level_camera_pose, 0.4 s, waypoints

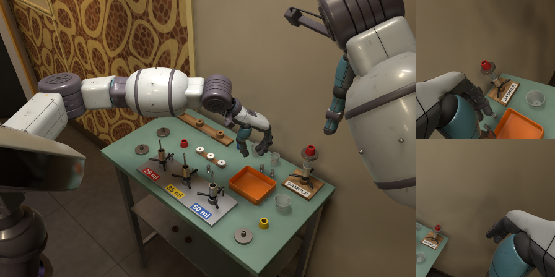R 260 388 550, 0 100 0, 75 0 66, 119, tips 21 -13 152, 30 130 154, 6 130 155. L 128 773 877, -1 100 -3, -95 -2 -31, 28, tips 22 -34 153, 33 -82 154, 9 -82 154. Base. Camera 934, -1 63 77, 100 2 0
R565597387500600500575500566119t500500500i500500500m500500500 L532693469499600497405498469028t500500500i500500500m500500500 B500500500

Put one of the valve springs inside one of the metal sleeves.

R565597388500600500575500566119 L548706480499600499405499469025t500498500i501502500m500502500 B501500500
